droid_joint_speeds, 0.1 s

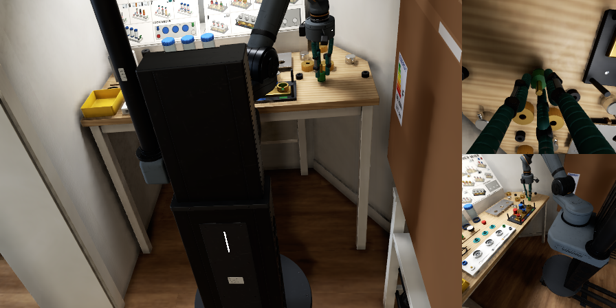R joints 41 -12 39 93 -15 56 -92, 534 -298 863, 0 0 -100, -75 66 0, 29. Torso joints 712. Base. Camera -930 -234 1632, 78 18 -60, 11 -98 -15

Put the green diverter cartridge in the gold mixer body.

[-0.15, 0.12, -0.31, 0.32, 0.01, -0.02, 1.11, 0.81, 0.000, 0.000, 0.000, 0.00]
